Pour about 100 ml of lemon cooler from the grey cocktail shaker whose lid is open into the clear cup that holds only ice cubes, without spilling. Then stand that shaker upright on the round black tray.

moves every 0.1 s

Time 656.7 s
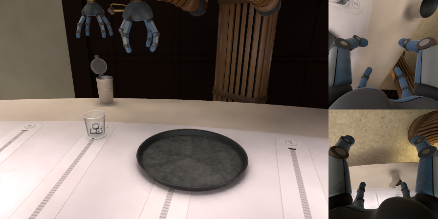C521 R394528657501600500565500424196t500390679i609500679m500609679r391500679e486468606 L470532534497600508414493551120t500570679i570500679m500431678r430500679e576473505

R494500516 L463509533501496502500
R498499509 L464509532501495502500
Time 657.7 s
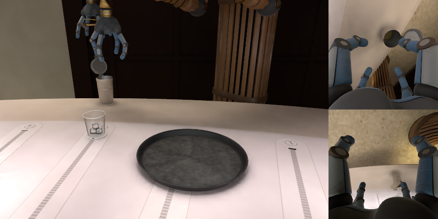C521 R392529661500600501565500424196t500390679i609500679m500609679r391500679e483468609 L430547569494599512405491531120t500570679i570500679m500431678r430500679e540465545

L476517521502492503500e477508541
L484516515501493503500e483508533
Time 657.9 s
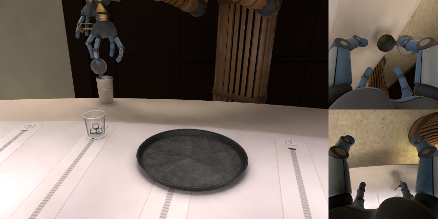C521 R392529661500600501565500424196t500390679i609500679m500609679r391500679e483468609 L425551574493599513404489525120t500570679i570500679m500431678r430500679e535466554

L492512507501494502500e489506524
L498507502501496502500
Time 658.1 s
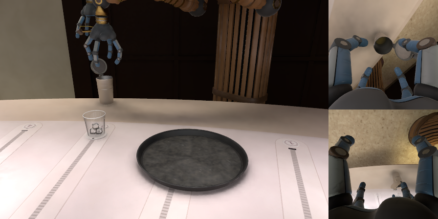C521 R392529661500600501565500424196t500390679i609500679m500609679r391500679e483468609 L423554575491599514403488521120t500570679i570500679m500431678r430500679e533466559

L502503500e496505507
hold
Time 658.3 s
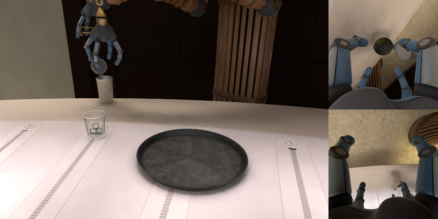C521 R392529660500600501565500424196t500390679i609500679m500609679r391500679e483468609 L423555575490599514403488520120t500570679i570500679m500431678r430500679e533465560

hold
hold
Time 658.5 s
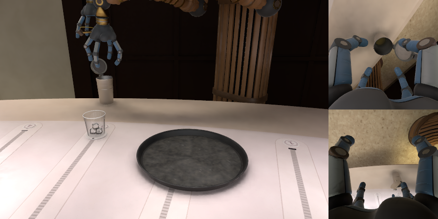C521 R392529660500600501565500424196t500390679i609500679m500609679r391500679e483468609 L423554575490598514403487520120t500570679i570500679m500431678r430500679e533465560

hold
hold
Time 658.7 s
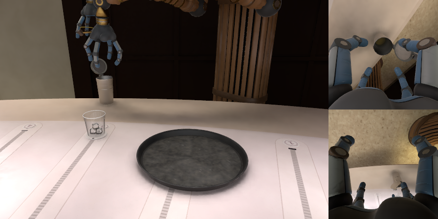C521 R392529661500600501565500424196t500390679i609500679m500609679r391500679e483468609 L423554575490599514403487520120t500570679i570500679m500431678r430500679e533465560

R503498499 L504499499
R504497499 L505498499
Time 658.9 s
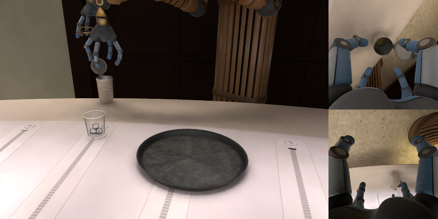C521 R392529660500600501565500424196t500390679i609500679m500609679r391500679e483468609 L423554575490599514403487520120t500570679i570500679m500431678r430500679e533465560

L505498500
hold
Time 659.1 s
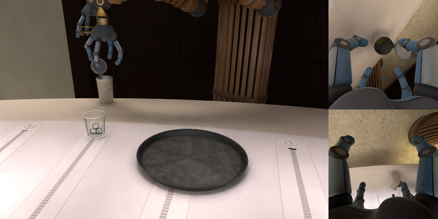C521 R393528660500600501565500424196t500390679i609500679m500609679r391500679e484468609 L423554575490598514403487520120t500570679i570500679m500431678r430500679e534464559

hold
L502499500
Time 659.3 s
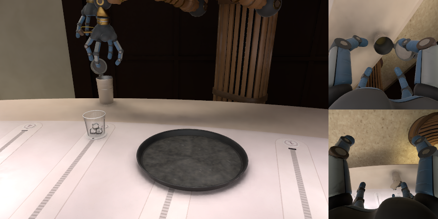C521 R393528660500600501565500424196t500390679i609500679m500609679r391500679e484468609 L423554575490598514403487520120t500570679i570500679m500431678r430500679e534464559

L502500500
L503503500
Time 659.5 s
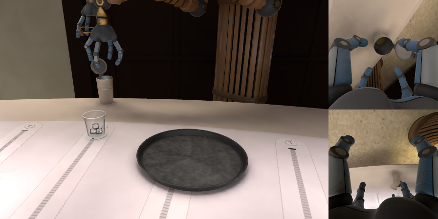C521 R393529660500600501565500424196t500390679i609500679m500609679r391500679e484468609 L423555575490599514403487520120t500570679i570500679m500431678r430500679e534464559

L503508501
L503516502
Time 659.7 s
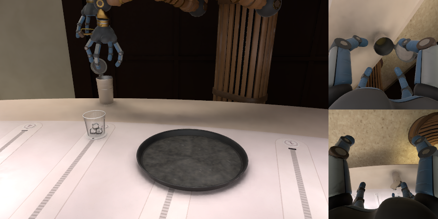C521 R393528660500600501565500424196t500390679i609500679m500609679r391500679e484468609 L423557575490599514403487520120t500570679i570500679m500431678r430500679e533465559

R502499500 L502523503
L501530504
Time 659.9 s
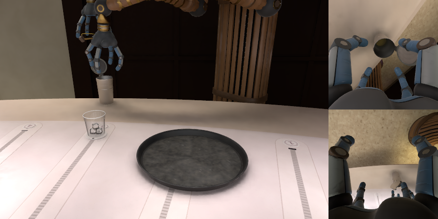C521 R393528660500600501565500424196t500390679i609500679m500609679r391500679e484468609 L423563576490599514403488520120t500570679i570500679m500431678r430500679e533468559

L500535505
L499536506
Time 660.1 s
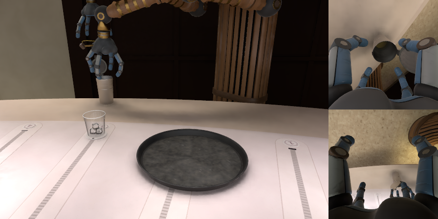C521 R393529660500600501565500424196t500390679i609500679m500609679r391500679e484468609 L422572577491599514403488520120t500570679i570500679m500431678r430500679e531474560

L499533506
L500528505
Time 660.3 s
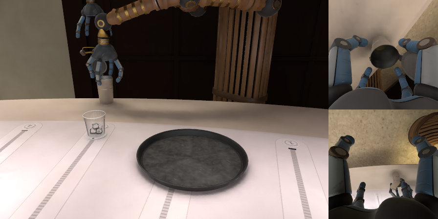C521 R393529660500600501565500424196t500390679i609500679m500609679r391500679e484468609 L422578578491599514403488520120t500570679i570500679m500431678r430500679e530480562

L501521504
L501514502
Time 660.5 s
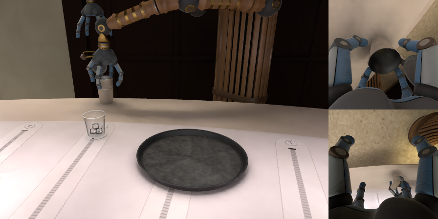C521 R393529660500600501565500424196t500390679i609500679m500609679r391500679e484468609 L421584579490599514403488520120t500570679i570500679m500431678r430500679e529484563

Re497502502 L502508501e497522508
L503503501
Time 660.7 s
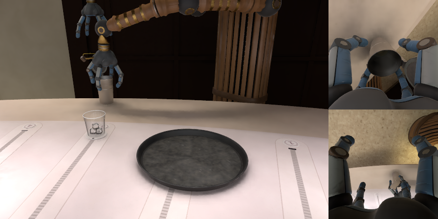C521 R393528660500600501565500424196t500390679i609500679m500609679r391500679e484468609 L421585579491599514403488520120t500570679i570500679m500431678r430500679e529487563

hold
hold
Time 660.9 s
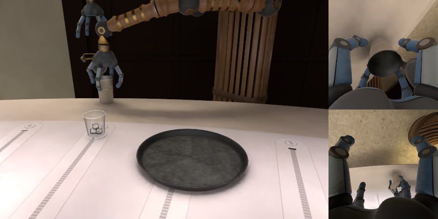C521 R393529660500600501565500424196t500390679i609500679m500609679r391500679e484468609 L421585579490599514403487520120t500570679i570500679m500431678r430500679e529487563

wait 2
Lt500499500i499500500m500501500r501500500
Lt500493500i493500500m500507500r507500500
